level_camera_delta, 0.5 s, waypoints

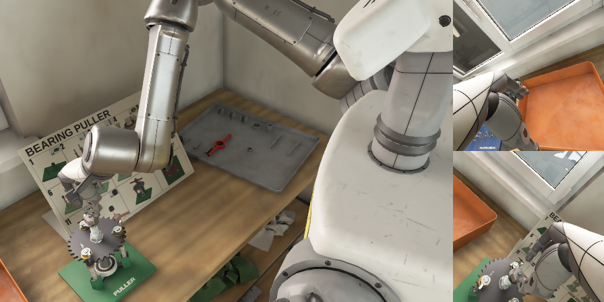R -293 616 571, -2 100 4, -81 -3 59, 20, tips 14 25 134, 17 76 136, 7 47 80, -11 44 71. L -447 513 244, 0 100 0, 95 0 -32, 104, tips 9 10 133, 25 -112 135, 6 -113 135, -11 -113 131. Base. Camera 854, 0 63 78, 100 0 0

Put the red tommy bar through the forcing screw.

R500500500500500500576t494465498i507536499m498556556r500500499 L500500500500500500500 B500500500
